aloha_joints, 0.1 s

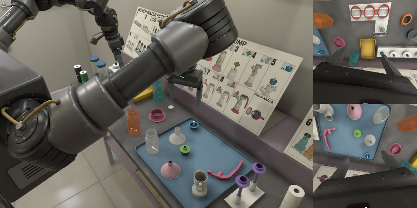R joints 119 26 -120 97 -71 23 146, 551 -234 222, 0 0 -100, -22 98 -1, 94. L joints 117 22 -116 90 -68 23 131, 589 184 239, 7 -9 -99, 46 89 -5, 101. Torso joints 772. Base. Camera -8 -644 710, 57 57 -59, 68 -74 -6
[2.037, 0.390, -2.021, 1.563, -1.191, 0.404, 2.280, 0.92, 2.068, 0.456, -2.094, 1.696, -1.232, 0.399, 2.543, 0.85, 0.772, 0.000, 0.000, 0.000]

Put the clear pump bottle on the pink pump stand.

[2.043, 0.401, -2.018, 1.598, -1.141, 0.388, 2.154, 0.92, 2.072, 0.460, -2.083, 1.775, -1.215, 0.377, 2.541, 0.82, 0.772, 0.000, 0.000, 0.000]
